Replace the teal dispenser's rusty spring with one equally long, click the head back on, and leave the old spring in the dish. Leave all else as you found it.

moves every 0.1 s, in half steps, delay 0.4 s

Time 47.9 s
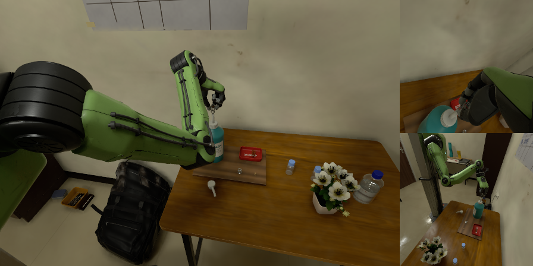C539 R506612423500600500591500541009t515533624i524555626m506559625r490542558e492599347

R500506500t499505499m500496498
R498506499
R498506499
R498506499500498500500
R500508500
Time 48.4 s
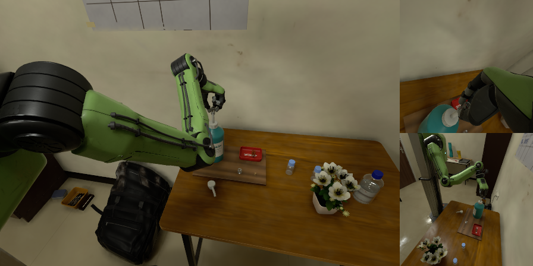C539 R507614423500600500591500542009t515533624i524555626m506559625r490542558e492599346

hold
hold
hold
hold
R500502500
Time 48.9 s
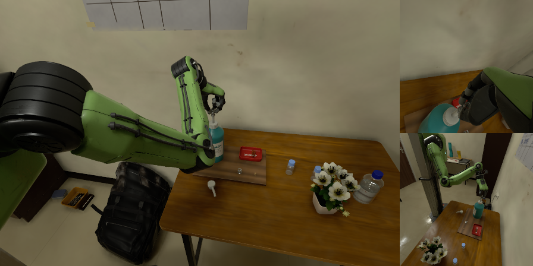C539 R506616423500600500590500543009t515533624i524555626m506559625r490542558e492600345

R500506500
R500510500
R498510499500498500500
R498510499
R500512500
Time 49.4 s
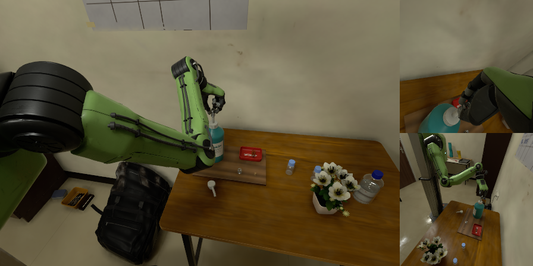C539 R506617423500600500590500543009t515533624i524555626m506559625r490542558e492600345

R500512500500498500500
R500514500
R501514498
R501514498
R500512500500498500500
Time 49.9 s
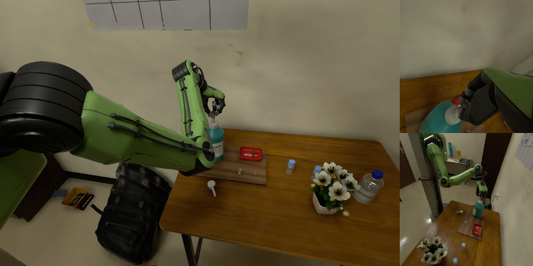C539 R506620423500600500590500544009t515533624i524555626m506559625r490542558e492601344

R502510501
R502508501t501506499i499498499
R500506500500498500500
R500506500
R500504500
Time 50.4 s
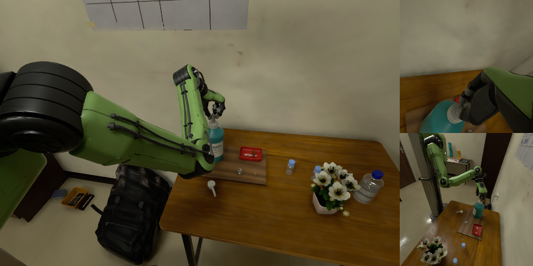C539 R507623423500600500589500545009t515533624i524555626m506559625r490542558e491602342

hold
hold
hold
Rt500503499i500499499m500499499
Rt500499500i500499500m500499500
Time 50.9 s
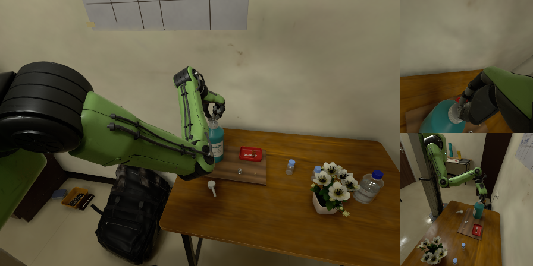C539 R507624423500600500589500546009t515533625i524555625m506558625r490542558e491602342

Rt500498500i500502500m500501500
Rt500497500i500503500m500503500
Rt500497500i500505500m500504500
Rt500494500i500511500m500508500r500499502
Ri500510500r500499505
Rr500499505
Rt500499499r500499505
hold
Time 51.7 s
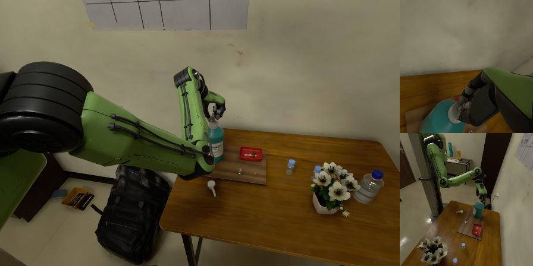C539 R507624423500600500589500546017t515529625i524559625m506562625r490542558e491602342

hold
Rt500501500r500500501
hold
hold
R499496502t500497500i500503500m500504500
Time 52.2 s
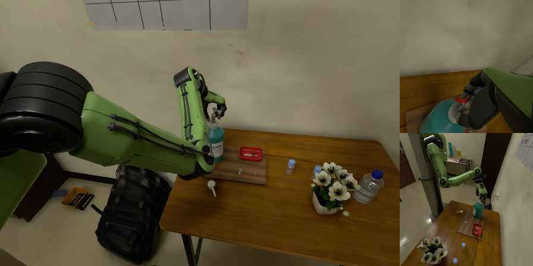C539 R507624423500600500589500546027t515525624i524568625m506568625r490540566e491602342

R499490502500502500500t500495500i500505500m500505500
R500482500t500494500i500506500m500506500
R500476500500502500500
R500472500500504500500t500495500i500505500m500505500
R499470502
R500470500500504500500i500502500
R501470498500504500500
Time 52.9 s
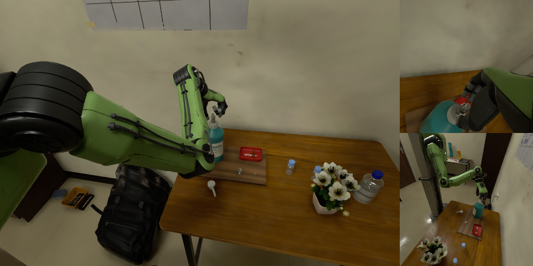C539 R507621423500600500589500545039t515520624i524574625m506574625r490540566e491601343

R499470497500504500500
R497472493
R493478486502500497500
R489486476503498495500
R483494463504496493500
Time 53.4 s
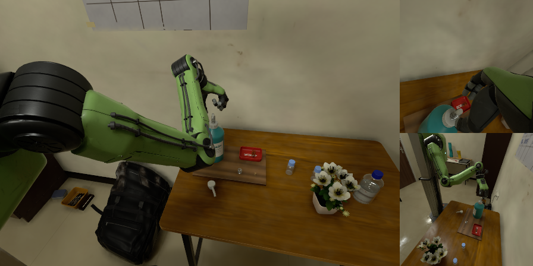C539 R507613423500600500591500541046t515516624i524577625m506578625r490540566e492599346

R479502455504494493500
R481518452502494494500
R484534451498498496500
R489546455496502500500
R491554459496504502500
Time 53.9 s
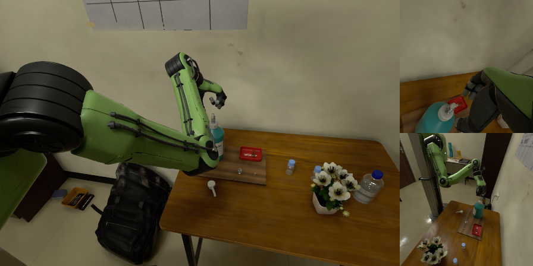C539 R503610416504600504590494544046t515516624i524577625m506578625r490540566e495600340

R493558460497506505500
R490560460498508506500
R490558460501508506500
R491558459501506506500
R491556459500502504500
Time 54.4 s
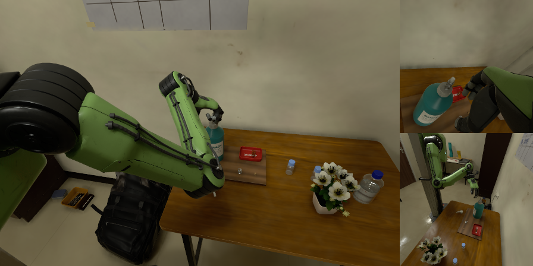C539 R501622404505600502590495542046t515516624i524577625m506578625r490540566e496605327

R491556459495498504500
R493560460494492501500
R497566460494486501500
R506572461497480501500
R512574463500474500500
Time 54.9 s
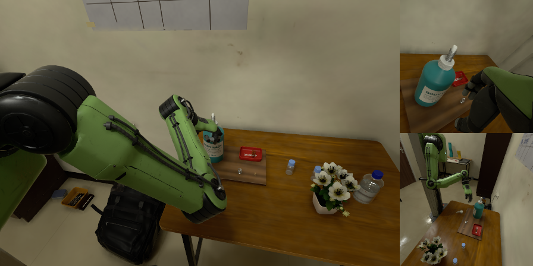C539 R498637393501600501592499539046t515516624i524577625m506578625r490540566e496607313

R513574465500472500500
R510570469502472501500
R510560480503476502500
R509548489503478502500
R508536498502482501500
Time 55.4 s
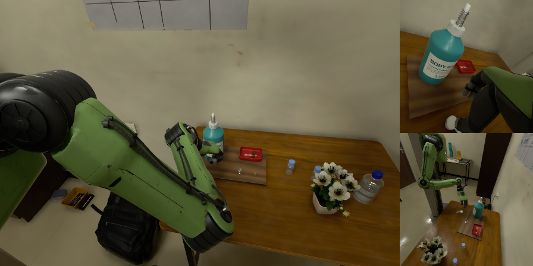C539 R500656383501600498583500556046t515516624i524577625m506578625r490540566e499604297

R503528502502486501500
R499524502502488501500
R496524500500488500500
R497522498500490500500
R498520499500492500500
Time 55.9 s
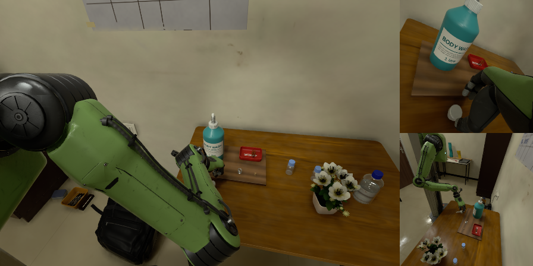C539 R502668380500600500571500570046t515516624i524577625m506578625r490540566e500603291

R500518500500492500500
R502516501500494500500
R500514500500496500500
R499510502
R499504502500498500500
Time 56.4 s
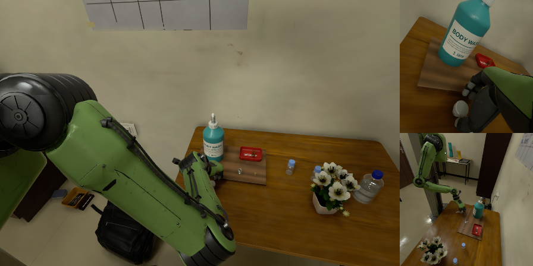C539 R501674380499600500564500577046t515516624i524577625m506578625r490540566e498604290

R500502500
hold
hold
Rt500505500i500496500m500497500
Ri500495500m500496500
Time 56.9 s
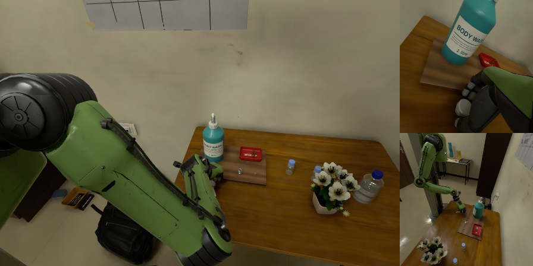C539 R501676380499600500562500578046t515516624i524577625m506578625r490540566e497605290

Rt500505500i500495500m500496500
Rt500504500i500495500m500496500
Rt500504500i500495500m500496500
Ri500495500m500496500
Rt500504500i500495500m500496500
Rt500504500i500495500m500496500
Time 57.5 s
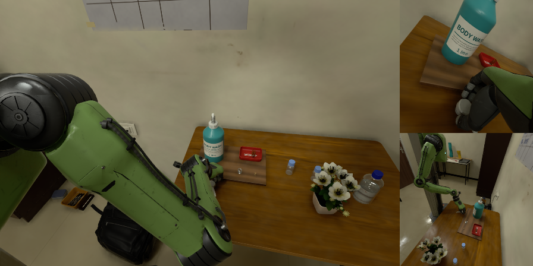C539 R501676380499600500562500578035t515522624i524571625m506573625r490540566e497605290

Rt500499500i500499500m500496500
Rm500496501
Rt500506499i499496499m500499500
Rt501518496i499491498m500496498r500500498
Rt502519495m500495497r500500497
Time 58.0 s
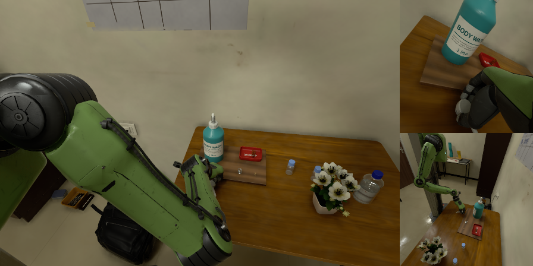C539 R501676380499600500562500578027t515525625i524566626m506567625r490540566e497605290

Rt502520495i499490497m500493497
Rt502519494i498489496m500491496r500500497
Rr500500497
Ri498489497
Rm500492497r500500497
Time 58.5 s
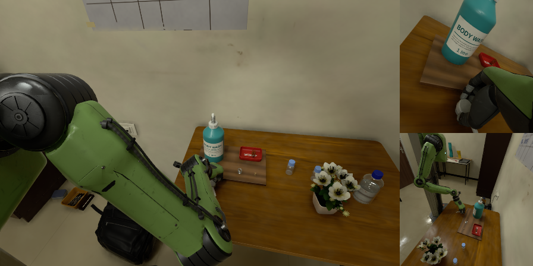C539 R501676380499600500562500578024t515527624i524565626m506567625r490540563e497605290

hold
R500498500
R502492501500502500500r500501498
R501486503500504500500
R502480504500508500500
